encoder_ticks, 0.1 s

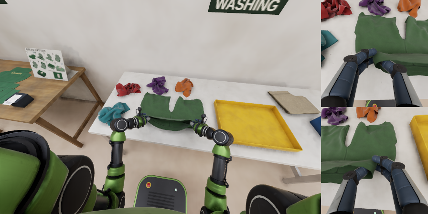R joints 7 -13 131 49 -81 69, 516 -172 141, 75 5 -65, 7 -100 0, 0, tips 0 -4 145, 12 3 147, -12 4 147. L joints 8 -13 131 49 -82 68, 515 177 140, 76 -5 -65, -7 -100 0, 0, tips 0 5 145, 12 -4 147, -12 -3 147. Torso joints 571. Base. Head 8 52. Camera 106 10 790, 61 9 -79, 14 -99 0
2128,1902,3538,2602,1128,2834,0,0,-4,145,12,3,147,-12,4,147,2142,1900,3537,2611,1120,2821,0,0,5,145,12,-4,147,-12,-3,147,571,0,0,2048,2139,2639

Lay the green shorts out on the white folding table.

2135,1846,3539,2610,1153,2796,0,0,27,124,12,-21,132,-12,-24,131,2149,1844,3537,2619,1144,2780,0,0,-26,124,12,22,132,-12,23,131,571,0,0,2048,2139,2639
